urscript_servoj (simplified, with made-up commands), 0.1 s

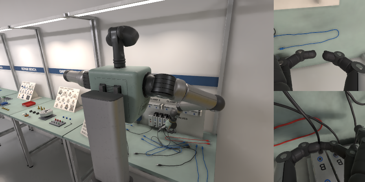R joints 58 46 -94 102 -44 -25 36, 487 -138 54, 22 28 -93, -12 96 26, 0, tips 0 -7 128, 23 77 145, 0 5 131, -23 77 145. L joints 84 79 -97 98 -74 -3 -2, 457 501 203, 6 -3 -100, 34 94 0, 11, tips 0 15 129, 23 -101 130, 0 -14 131, -23 -101 130. Torso joints 922. Base. Camera -594 -458 793, 83 47 -31, 48 -88 -5
right: servoj([1.0205, 0.8035, -1.6416, 1.7863, -0.7617, -0.4349, 0.6295])
right: rq_move(255)
right: set_thumb([0.000, -0.007, 0.128])
right: set_index([0.023, 0.077, 0.145])
right: set_middle([0.000, 0.005, 0.131])
right: set_ring([-0.023, 0.077, 0.145])
left: servoj([1.4730, 1.3812, -1.6881, 1.7089, -1.2901, -0.0455, -0.0265])
left: rq_move(233)
left: set_thumb([0.000, 0.015, 0.129])
left: set_index([0.023, -0.101, 0.130])
left: set_middle([0.000, -0.014, 0.131])
left: set_ring([-0.023, -0.101, 0.130])
set_torso([0.922])
set_base([0.000, 0.000, 0.0000])

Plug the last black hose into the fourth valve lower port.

right: servoj([1.0197, 0.8033, -1.6396, 1.7884, -0.7649, -0.4395, 0.6400])
right: set_thumb([0.000, -0.002, 0.125])
right: set_index([0.023, 0.078, 0.145])
right: set_middle([0.000, -0.004, 0.125])
right: set_ring([-0.023, 0.078, 0.145])
left: servoj([1.4728, 1.3804, -1.6881, 1.7080, -1.2901, -0.0453, -0.0267])
left: rq_move(232)
left: set_thumb([0.000, 0.016, 0.129])
left: set_index([0.023, -0.103, 0.129])
left: set_ring([-0.023, -0.103, 0.129])
set_base([0.000, 0.000, 0.0003])
